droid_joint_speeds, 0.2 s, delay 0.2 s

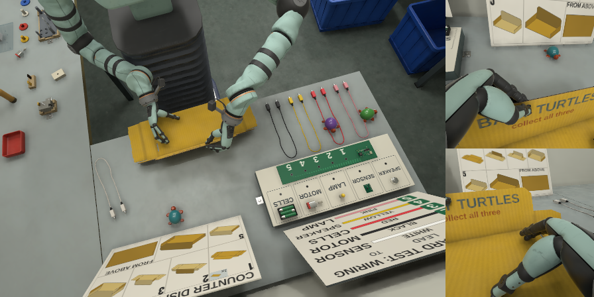R joints -4 13 -39 108 -21 -53 120, 399 -53 15, 47 58 -67, 82 -57 7, 81, tips 13 -11 103, 18 89 104, 4 90 105. L joints 53 45 -67 89 74 -40 93, 519 61 77, -18 -73 -66, -93 -8 35, 0, tips 13 -33 103, 18 -41 105, 4 -41 105. Torso joints 304. Base. Camera 816 71 853, -33 4 -94, 27 96 -6

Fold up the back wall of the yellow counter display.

[0.01, -0.01, 0.00, -0.06, -0.04, 0.04, 0.02, 0.00, 0.000, 0.000, 0.000, 0.000, 0.000, 0.000, 0.000, 0.000, 0.000, -0.47, 0.00, 0.32, 0.42, -1.20, 0.05, 0.42, 1.00, 0.000, 0.000, 0.000, 0.000, 0.000, 0.000, 0.000, 0.000, 0.000, -0.001, 0.000, 0.000, 0.00]
